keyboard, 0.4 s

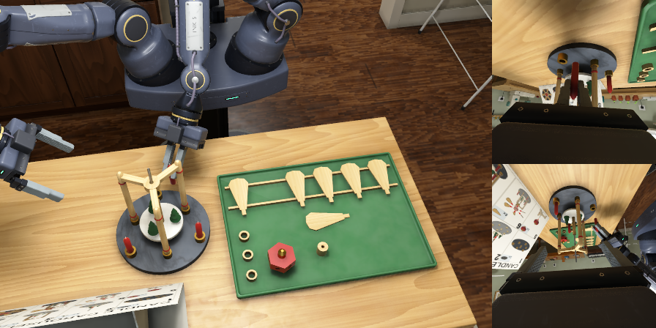R -359 825 594, 71 70 3, -4 1 100, 110. L -171 980 703, -27 71 -65, 92 0 -38, 13. Base. Camera 1082, 0 80 60, 100 -1 0

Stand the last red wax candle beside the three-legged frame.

L> a36 f11 s15 q1 x13
